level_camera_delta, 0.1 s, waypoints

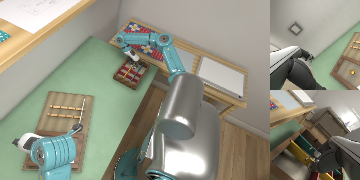R 160 906 835, 3 100 -7, 88 -6 -47, 0, tips 15 40 125, 21 54 126, 5 55 125. L -190 623 154, 0 100 0, 94 0 -34, 96, tips 15 12 123, 21 -106 124, 4 -106 125. Base. Camera 1779, 16 81 56, 98 -19 0

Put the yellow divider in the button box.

R500504500501501499500t501512496i499491497m500496498 B500499500
